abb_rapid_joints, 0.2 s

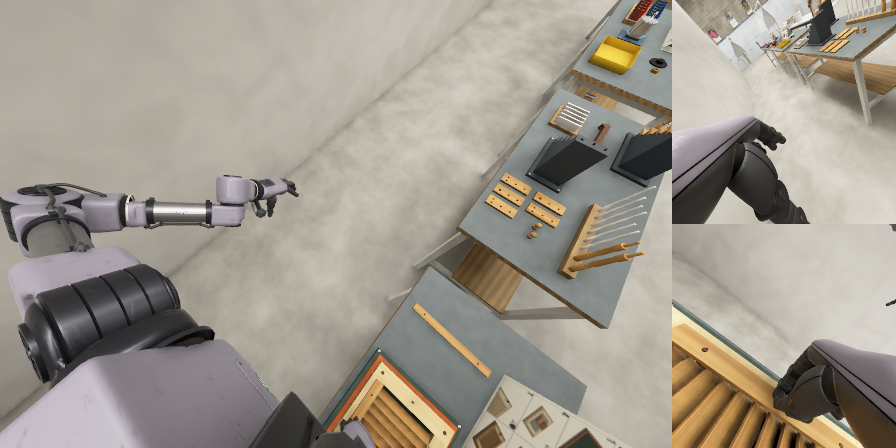R joints -54 8 115 47 -65 -107, -3 -201 52, -1 0 -100, -2 100 0, 0, tips 15 42 124, 21 51 126, 5 48 124, -11 40 60, -27 38 55. L joints -44 71 121 14 -35 59, 361 437 259, 0 0 -100, -100 0 0, 96, tips 15 12 123, 26 -105 124, 5 -106 125, -16 -106 122, -40 -102 103. Torso joints 743. Base. Camera 204 40 954, 30 27 -92, 67 -74 0
T_ROB_R: MoveAbsJ [-54.3,8.0,114.5,46.7,-65.2,-106.9], vmax, fine, tool0;
T_ROB_R: g_MoveTo 0.0;
T_ROB_R: Set_thumb [14.9,41.9,124.0];
T_ROB_R: Set_index [20.7,51.0,125.6];
T_ROB_R: Set_middle [5.0,47.7,123.9];
T_ROB_R: Set_ring [-11.4,40.3,60.4];
T_ROB_R: Set_little [-27.2,38.0,55.0];
T_ROB_L: MoveAbsJ [-44.3,70.8,121.4,14.4,-35.2,58.7], vmax, fine, tool0;
T_ROB_L: g_MoveTo 96.0;
T_ROB_L: Set_thumb [15.0,12.0,123.1];
T_ROB_L: Set_index [25.9,-105.4,124.4];
T_ROB_L: Set_middle [5.0,-106.2,125.3];
T_ROB_L: Set_ring [-16.1,-106.3,121.7];
T_ROB_L: Set_little [-39.7,-102.0,103.2];
Set_torso [742.8];
Set_base [0.0,0.0,0.0];

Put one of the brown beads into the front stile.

T_ROB_R: MoveAbsJ [-54.7,8.2,115.1,46.7,-64.9,-106.9], vmax, fine, tool0;
T_ROB_R: Set_thumb [16.8,55.4,119.2];
T_ROB_R: Set_index [19.8,43.5,122.8];
T_ROB_R: Set_middle [5.0,43.8,121.5];
T_ROB_R: Set_ring [-11.4,40.3,58.4];
T_ROB_R: Set_little [-27.2,38.5,53.3];
T_ROB_L: MoveAbsJ [-44.9,71.8,121.4,13.6,-34.7,60.4], vmax, fine, tool0;
Set_base [-0.1,0.1,0.0];
